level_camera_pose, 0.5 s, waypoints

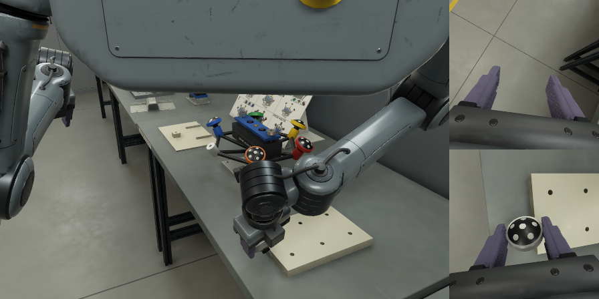R 72 466 549, 6 89 45, 83 -30 47, 52. L -464 326 853, -41 82 40, 71 0 71, 70. Base. Camera 531, 0 43 90, 100 0 0
R518617387506589545583470547052 L384582463459582540571500571070 B500500500

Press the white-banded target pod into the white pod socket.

R518614387507589545583470547042
